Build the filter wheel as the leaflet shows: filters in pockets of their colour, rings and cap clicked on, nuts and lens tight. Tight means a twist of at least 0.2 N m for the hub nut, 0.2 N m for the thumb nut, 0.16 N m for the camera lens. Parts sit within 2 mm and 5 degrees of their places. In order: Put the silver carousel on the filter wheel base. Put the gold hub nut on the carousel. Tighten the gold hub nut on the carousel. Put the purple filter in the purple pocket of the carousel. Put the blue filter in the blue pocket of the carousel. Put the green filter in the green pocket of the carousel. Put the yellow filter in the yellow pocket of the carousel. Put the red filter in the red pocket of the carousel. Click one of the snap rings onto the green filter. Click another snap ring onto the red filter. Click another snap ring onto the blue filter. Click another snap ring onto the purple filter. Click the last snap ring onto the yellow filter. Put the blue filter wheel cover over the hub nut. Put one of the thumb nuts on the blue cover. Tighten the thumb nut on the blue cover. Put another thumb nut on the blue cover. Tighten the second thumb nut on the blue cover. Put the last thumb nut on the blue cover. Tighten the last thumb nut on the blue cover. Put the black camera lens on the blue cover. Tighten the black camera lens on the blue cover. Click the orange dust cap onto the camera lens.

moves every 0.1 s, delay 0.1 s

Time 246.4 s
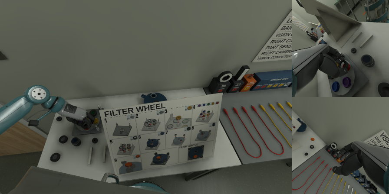C552 R627570313500600500479500598034t515522624i524571625m506571625e626567236 L428642319500600500400500502026t515474624i524432625m506432625e380582258 E510552

L500505500500499500500
L500505500
L500505500
L500505500
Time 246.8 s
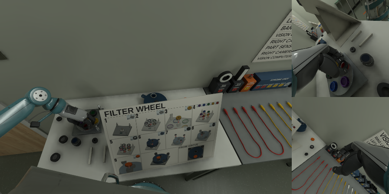C552 R627570313500600500479500598034t515522624i524571625m506571625e626567236 L428644319500600500400500501026t515474624i524432625m506432625e381583257 E510552

L500504500
L500504500
hold
hold
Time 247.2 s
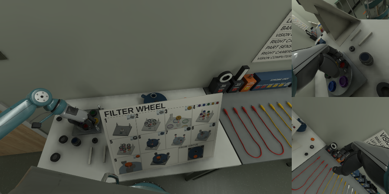C552 R627570313500600500479500598034t515522624i524571625m506571625e626567236 L428646319500600500400500501026t515474624i524432625m506432625e382584257 E510552

L500503500t503468487i497517494m500515494
L500505500t504462483i497521493m500518492
L500507500t504461482m500519492
L500508500
L500510499i497521493
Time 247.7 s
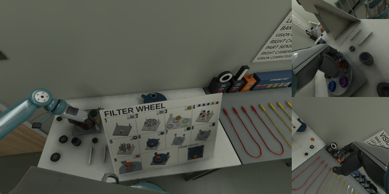C552 R627570313500600500479500598034t515522624i524571625m506571625e625567237 L428646319500600501400500501026t515473624i524432625m506433625e382584258 E510552

L500511499
L499512499
L499511499
L499506499
L500501499
L500500499
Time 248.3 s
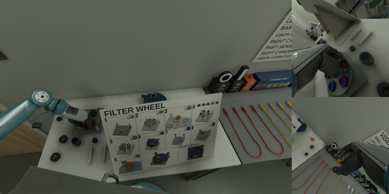C552 R627570313500600500479500598034t515522624i524571625m506571625e625567237 L428646319500600501400500501026t515473624i525432625m507433625e382584258 E510552

hold
hold
hold
Lt504469488i497516495m499515494
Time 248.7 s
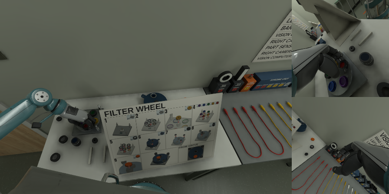C552 R627570313500600500479500598034t515522624i524571625m506571625e626567236 L428646319500600500400500501026t515473624i525432625m507432625e382584257 E510552

Lt501489498i499505499m500505499
Lt500501500i500499500m500499500
Lt500501500i500499500
Lt500501500i500498500m500498500
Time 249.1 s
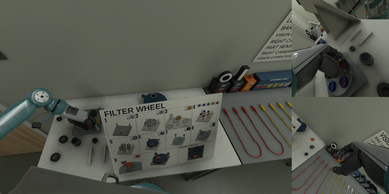C552 R627570313500600500479500598034t515522624i524571625m506571625e625567236 L428646319500600500400500501029t514475624i525431625m506431625e382584257 E510552

Lt500501500i500498500m500498500
Lt500506500i500495500m500495500
Li499495500m500494500
Lt501506500
Lt501501500i499497500m500498500
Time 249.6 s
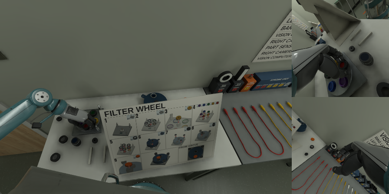C552 R627570313500600500479500598034t515522624i524571625m506571625e626567236 L428646319500600500400500501038t514480624i525427625m506426625e382584257 E510552

L500500500m500499500
L500496499t500498500i500499500
L500492499i500501500
L500490500i500502500m500502500
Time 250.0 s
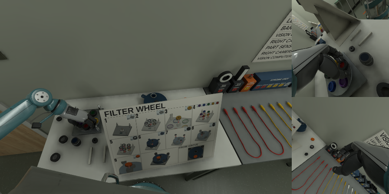C552 R627570313500600500479500598034t515522624i524571625m506571625e626567236 L428645319500600500400500501042t515481624i524424625m506424625e381583257 E510552

L500490500i500503500
L500494500
L500498500m500501500
hold
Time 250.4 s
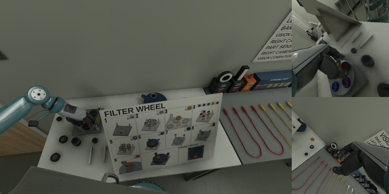C552 R627570313500600500479500598034t515522624i524571625m506571625e626567236 L428642319500600500400500501039t515480624i524426625m506426625e380582257 E510552

hold
Lt500495500i500505500m500505500
Lt500490500i500511500m500511500
Lt500489500i500512500m500512500
Lt500490500i500507500m500510500
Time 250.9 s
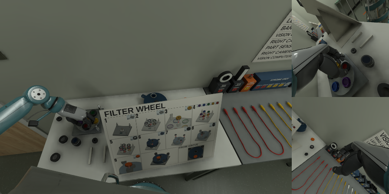C552 R627570313500600500479500598034t515522624i524571625m506571625e626567236 L428641319500600500400500501026t515474624i524433625m506433625e380582257 E510552

Lt500497500i500505500m500505500
Lt500497500
Lt500498499m500501499
Lt501487496i499506498m500507497
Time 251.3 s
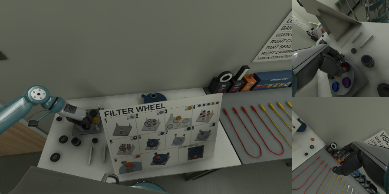C552 R627570313500600500479500598034t515522624i524571625m506571625e626567236 L428641319500600500400500501013t515468624i524440625m506440625e380582257 E510552

Lt500499500i500501500m500501500
Lt501491498i499505499m500504499
L500502500t499505502i501497501m500497502
L500504500
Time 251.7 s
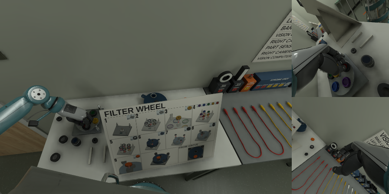C552 R627570313500600500479500598034t515522624i524571625m506571625e626567236 L428642319500600500400500501002t516461623i523444625m506444624e380582257 E510552

L500506500m500497501
L500507500i500499500
L499509500
L499511500t500502501i500498501
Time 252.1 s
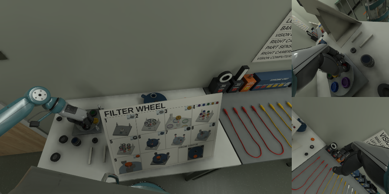C552 R627570313500600500479500598034t515522624i524571625m506571625e625567237 L428643319500600500400500501008t515465624i524442625m506442625e381582258 E510552

L499511500m500498501
Lm500499501
L499508500i500497501
L499503500t499503501
L499500500
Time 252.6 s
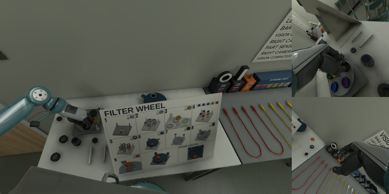C552 R627570313500600500479500598034t515522624i524571625m506571625e625567237 L428643319500600500400500501008t515464624i524442625m506441625e381582258 E510552

Li500497501
hold
hold
hold
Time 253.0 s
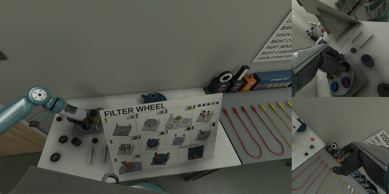C552 R627570313500600500479500598034t515522624i524571625m506571625e626567236 L428643319500600500400500501011t515466625i523440626m506441626e381582257 E510552

L500492500t500505500i500494500m500495500
L499485498t500509499i500487499m500490499
L493481491500502500500t501514499i500485499m500485499
L484483481500504500500t500512500m500487500
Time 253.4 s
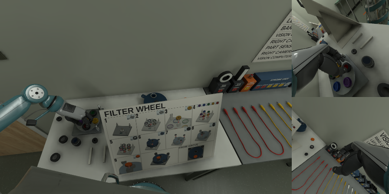C552 R627570313500600500479500598034t515522624i524571625m506571625e626567236 L428639318500600500400500501024t515472625i523432625m506434625e379580257 E510552

L473493467500506499500
L465502456500508499500t500504500
L462506450499509500500e489482458
L462507451499509501500
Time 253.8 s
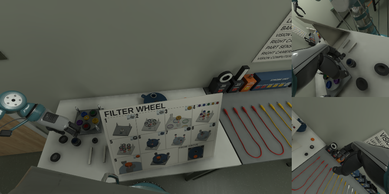C552 R627570313500600500479500598034t515522624i524571625m506571625e626567236 L415636303500600501401500511043t515482624i524424625m506424625e372571246 E510552

L466507457499507500500
L472507466500506500500
L484510480
L494512493499501501500
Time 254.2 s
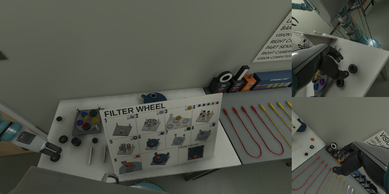C552 R627570313500600500479500598034t515522624i524571625m506571625e626567236 L402639287501600501402501521044t515483624i524424625m506424625e371568230 E510552

L499509500
hold
hold
hold
L501504500
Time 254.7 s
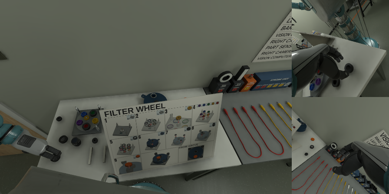C552 R627570313500600500479500598034t515522624i524571625m506571625e626567236 L402642286500600500402500521044t515483624i524424625m506424625e372569230 E510552

L501509500
L500513499
L500516499
L500515500
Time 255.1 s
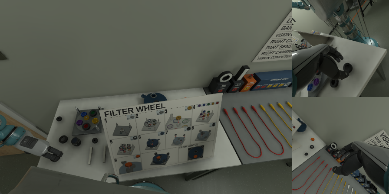C552 R627570313500600500479500598034t515522624i524571625m506571625e626567236 L402645286500600500402500521044t515483624i524424625m506424625e372570230 E510552

L500513500
L500509500
L500505500
hold
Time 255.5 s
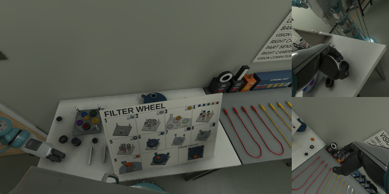C552 R627570313500600500479500598034t515522624i524571625m506571625e626567236 L402651286500600500402500521044t515483624i524424625m506424625e373573232 E510552

L500501500
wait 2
Lt500497500i500502500m500503500
Lt500494500i500504500m500505500
Li500504500m500505500
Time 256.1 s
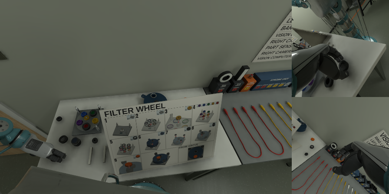C552 R627570313500600500479500598034t515522624i524571625m506571625e626567236 L402651286500600500402500521043t515482624i524424625m506424625e373573232 E510552

Lt500495500i500504500m500505500
Lt500496500i500504500m500505500
Lt500496500i500504500m500505500
Lt500501500i500504500m500501500
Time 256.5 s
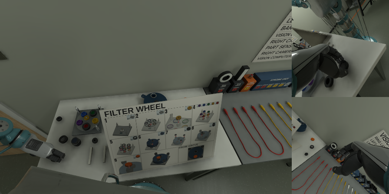C552 R627570313500600500479500598034t515522624i524571625m506571625e626567236 L402651286500600500402500521032t515476624i524429625m506430625e373573232 E510552

Lt500499499i500499500m500501499
Lt501488497i500504499m500506498
Lt502477494i499508498m500510496
L500499500t503471491i499513497m499514495
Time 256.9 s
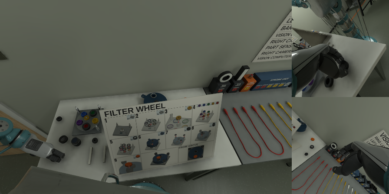C552 R627570313500600500479500598034t515522624i524571625m506571625e626567236 L402651286500600500402500521030t515476624i524430625m506432625e373573232 E510552

L500492500
L500484500t502474491i498514496m499515494
L500471500
L501463503500498500500t501481494i498511497m500511496
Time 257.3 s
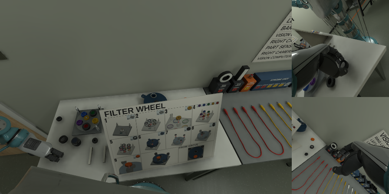C552 R627570313500600500479500598034t515522624i524571625m506571625e626567236 L402648286500600500402500521027t516473624i524431625m506432625e373571231 E510552

L506468517500489500500e496491501
L512479532500478500500t501478493i498512497m500512496e498498508
L515489541500472500500t501479493i498511497m500511496e500504513
L516497543500471500500t501477493m500512496e501507515
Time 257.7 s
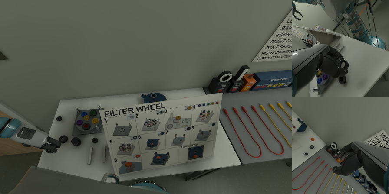C552 R627570313500600500479500598034t515522624i524571625m506571625e626567236 L404635293500600500400500505027t516474624i524431625m506433625e371568231 E510552

L516500544500470500500t501475491i498513496m500513495e501507517
L516500544501470500500t501473491m500514495e501506518
L516500544501470499500
L516500544501470499500
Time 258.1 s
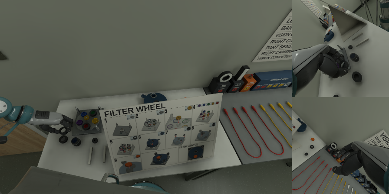C552 R627570313500600500479500598034t515522624i524571625m506571625e626567236 L411634311499600499408499462027t515474624i523431625m506433625e371570238 E510552

L515500544501470500500
L515502543501471500500
L513507535501476500500
L510513525501483500500
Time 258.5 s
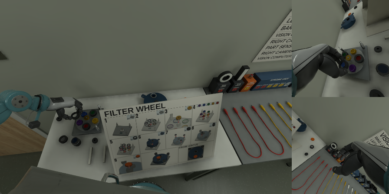C552 R627570313500600500479500598034t515522624i524571625m506571625e626567236 L418634329500600499432499426027t515474624i523431625m506433625e374574248 E510552

L505515513501491500500
L502514504
L500509500t502476492i499512497m500512495
L500503500t501481495i499509498m500509497
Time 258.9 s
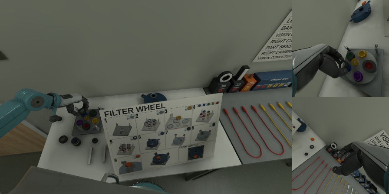C552 R627570313500600500479500598034t515522624i524571625m506571625e626567236 L421640336500600499445500417027t515474624i523431625m506433625e379581252 E510552

hold
hold
L500501500
L499503500
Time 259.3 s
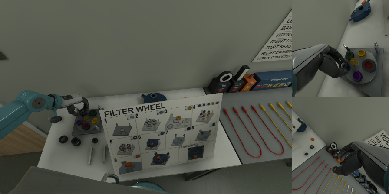C552 R627570313500600500479500598034t515522624i524571625m506571625e626567236 L421641336500600500445500417027t515474624i524431625m506433625e379581252 E510552

L499505500501500501500
L499505499
L500505499500500500500
L500505500
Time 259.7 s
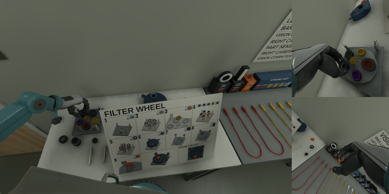C552 R627570313500600500479500598034t515522624i524571625m506571625e626567236 L420642336500600501445500417027t515474624i524431625m506433625e379582251 E510552

L500505501
L500505500
L500504500
L500504500
